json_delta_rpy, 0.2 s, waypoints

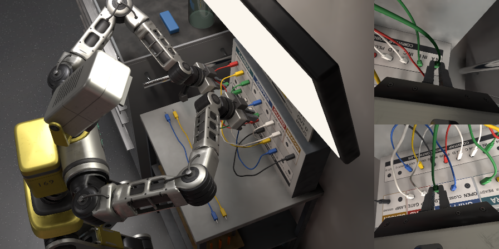R 583 -23 210, 74 8 -67, -11 99 0, 12. L 560 197 109, 74 8 -67, -11 99 0, 12. Base. Camera 123 -915 1603, 15 54 -83, 96 -28 -1

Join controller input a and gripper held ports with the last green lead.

{"right": {"position": {"x": 11.2, "y": 2.1, "z": -0.6}, "rotation": {"roll": 0.1, "pitch": -0.1, "yaw": -0.7}, "grip": 0.00}, "left": {"position": {"x": 11.1, "y": 0.0, "z": -0.8}, "rotation": {"roll": -0.2, "pitch": -0.2, "yaw": 0.6}, "grip": 0.00}, "base": {"forward": 0.7, "left": 0.1, "turn_left": 0.0}}
